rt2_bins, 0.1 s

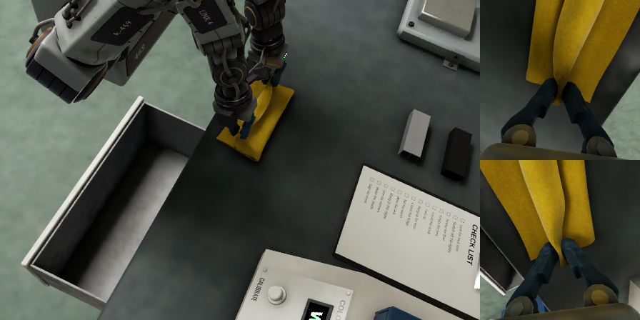R 292 -75 555, 29 -2 -96, 96 -4 29, 4. L 300 79 555, 29 -1 -96, -95 4 -29, 4. Base. Camera 374 -550 1303, -6 48 -87, 91 39 15

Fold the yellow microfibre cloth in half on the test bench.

0 128 128 127 128 127 128 255 127 128 128 129 128 129 255 128 128 128
